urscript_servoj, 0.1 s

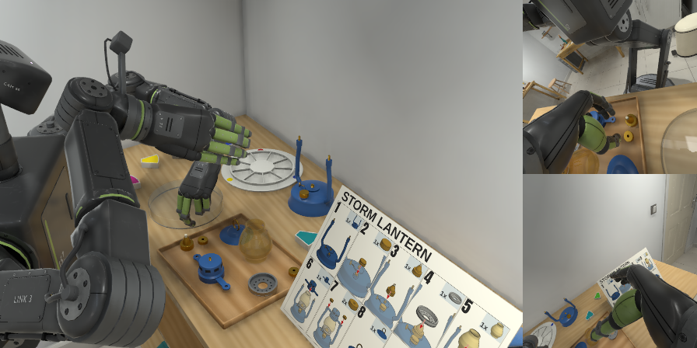R joints 118 34 -61 126 -104 93 -43, 378 -6 452, 34 73 -60, 91 -41 2, 96, tips 15 -12 123, 21 106 124, 4 106 125, -13 107 122, -28 104 102. L joints 88 74 -92 115 125 -82 -84, 313 260 98, 0 0 -100, 53 85 0, 35, tips 15 -22 124, 24 -72 125, 6 -72 125, -10 -40 66, -22 -39 59. Torso joints 357. Base. Camera 414 -817 870, 5 85 -53, 100 -7 -2
servoj([2.0653, 0.5936, -1.0670, 2.1980, -1.8170, 1.6225, -0.7555]) # right
rq_move(0) # right
set_thumb([0.015, -0.012, 0.123]) # right
set_index([0.021, 0.106, 0.124]) # right
set_middle([0.004, 0.106, 0.125]) # right
set_ring([-0.013, 0.107, 0.122]) # right
set_little([-0.028, 0.104, 0.102]) # right
servoj([1.5321, 1.2888, -1.5987, 2.0106, 2.1765, -1.4249, -1.4688]) # left
rq_move(161) # left
set_thumb([0.015, -0.022, 0.124]) # left
set_index([0.024, -0.072, 0.125]) # left
set_middle([0.006, -0.072, 0.125]) # left
set_ring([-0.010, -0.040, 0.066]) # left
set_little([-0.022, -0.039, 0.059]) # left
set_torso([0.357])
set_base([0.000, 0.000, 0.0000])

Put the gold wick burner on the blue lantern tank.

servoj([1.5175, 1.2877, -1.5986, 2.0608, 2.1671, -1.4342, -1.4954]) # left
set_thumb([0.016, -0.022, 0.124]) # left
set_little([-0.021, -0.039, 0.060]) # left
set_base([0.000, 0.000, 0.0001])
